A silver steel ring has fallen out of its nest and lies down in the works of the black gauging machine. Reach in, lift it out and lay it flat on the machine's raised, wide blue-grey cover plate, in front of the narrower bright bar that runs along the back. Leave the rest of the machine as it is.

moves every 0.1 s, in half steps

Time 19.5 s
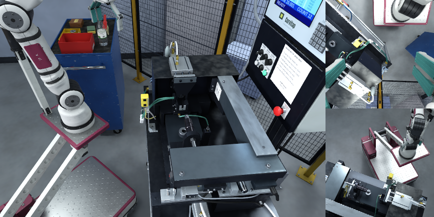C543 R449587455500600500423500563120e377571437

R498498499500500500460
R504504493500502500460
R514514483501504498460
R530530469503508495467
R547544457505514492500
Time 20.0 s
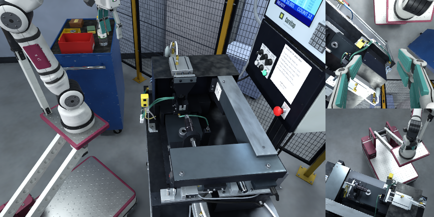C543 R454592451502600501426501567070e376571437

R556554448505520489500
R558560445506524487500
R558562445507526486500
R562564445508530484500
R560562448506530483500
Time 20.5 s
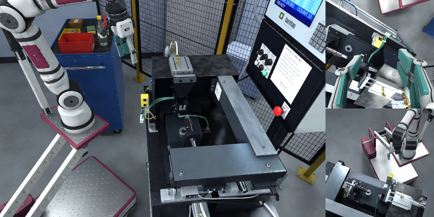C543 R470609436514599506444503583070e376571437

R555560452506530483500
R556562455508532481500
R559560457508532481500
R560564456508530484500
R559568453508530484500
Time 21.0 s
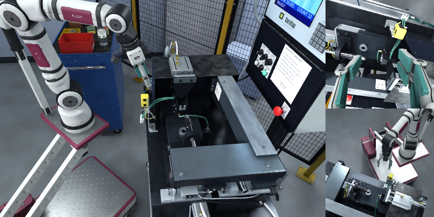C543 R486628424530595507471503596070e381570439

R558574455506528483500
R554576461505524484500
R556580465505520489500
R561582466504516491500
R560584470502510494500
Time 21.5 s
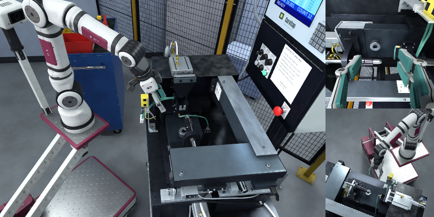C543 R502650414541591505489500599070e398569444

R556584472
R550584478
R544582484
R532566492
R523546498
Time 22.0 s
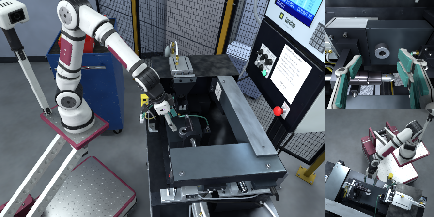C543 R514671409541591504490500600070e423574449

R513522502
R503506502
hold
hold
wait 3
R497494501
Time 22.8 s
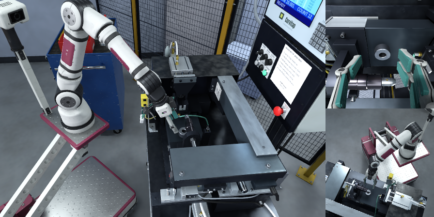C543 R515673410541591504490500600070e426575449

hold
R498494499
hold
hold
R507510504
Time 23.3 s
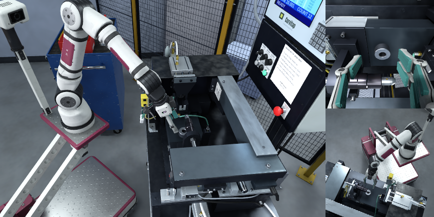C543 R515673410541591504490500600070e426575449

R517526511
R533542512
R544552510
R540546505
R531534504
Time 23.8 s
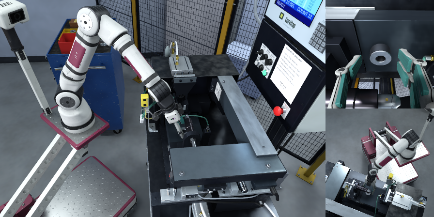C543 R525686412541591504490500600070e438580450

R518522502
R512516500
R504508501
hold
hold
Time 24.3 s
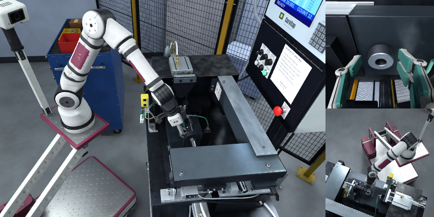C543 R527689413541591504490500600070e442583450

R498496499500500500460
R498496499500500500460
R498496499500500500460
R498496499500500500460
R498496499500500500490
R498496499501500498490
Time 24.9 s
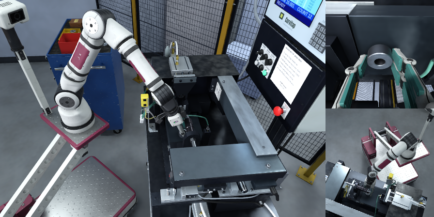C543 R527689413541591504490500599047e443583450

R497496501501500498490
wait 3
R498496499500500500500
hold
hold
R491484499
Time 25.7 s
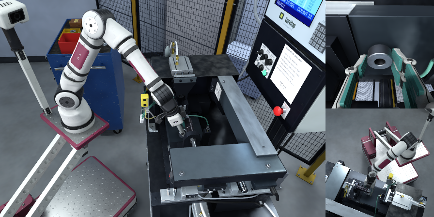C543 R527689413542591504490500599047e442583449

R481472497
R464454496
R453436495
R451420494
R452410493
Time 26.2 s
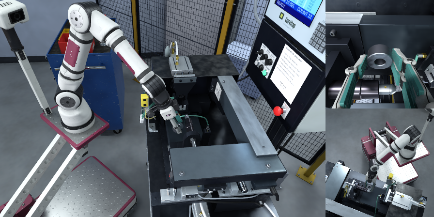C543 R518677411542591504490500600047e429576450

R453404495
R456402495
R461408486
R468422476
R479440474
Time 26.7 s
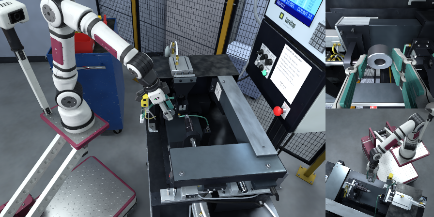C543 R507654409542591504490500599047e409570447

R488460478
R495480490
R498490496
hold
hold
R508486488
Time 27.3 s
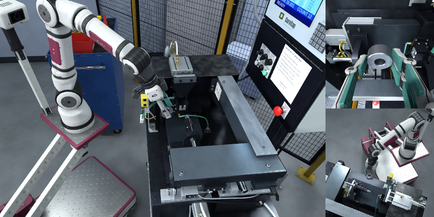C543 R506649406542591504490500600047e408570446

R518478473
R532468451
R545462434
R552462424
R554466421
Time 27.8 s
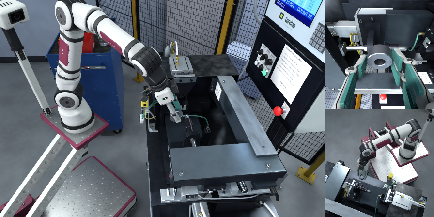C543 R516642392541591505490499599047e424574445

R554472421
R555476419
R556484417
R557490416
R560500415
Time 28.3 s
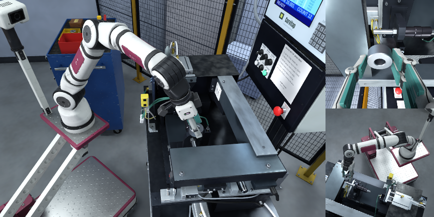C543 R532637370541591505490499599047e447588431

R562510416
R553518427
R540522438
R523524460
R509524482
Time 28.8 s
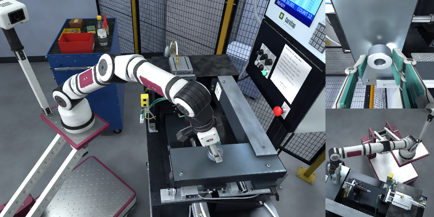C543 R544644352541591505490499599047e460607411

R502518497
R499514502
R499506502
hold
hold
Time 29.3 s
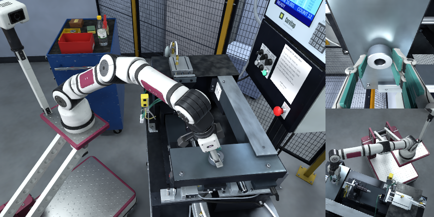C543 R545648351542591504490500600047e460607412

R497498501500500500527
hold
hold
hold
R497492501
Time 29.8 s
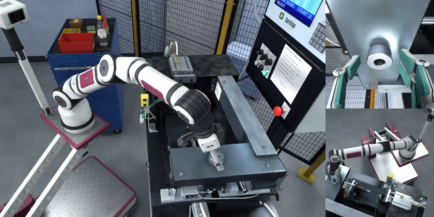C543 R545648351541591504490500599075e460607412

R496478499
R491462499
R482440498
R472422496
R461416494
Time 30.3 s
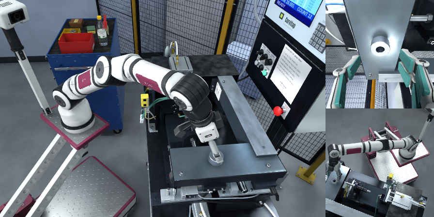C543 R541634351541591504490500600075e458607408

R456424498
R458440499
R463460498
R479482499
hold
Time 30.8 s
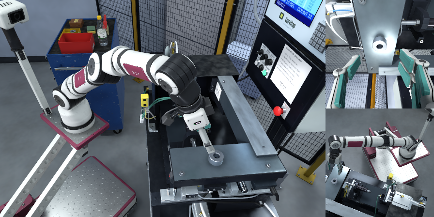C543 R533623350542591504490500600075e453603406

R497496501
hold
hold
hold
hold
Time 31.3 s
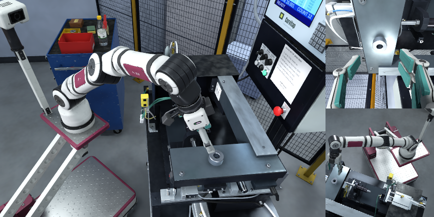C543 R533623350541591504490500600075e453603406

hold
hold
hold
hold
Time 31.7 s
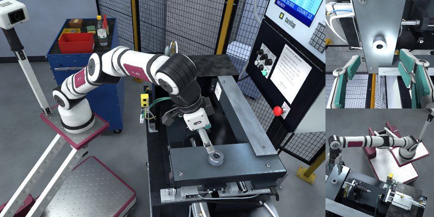C543 R533623350541591504490500600075e453603406

hold
hold
hold
hold
hold
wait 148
done
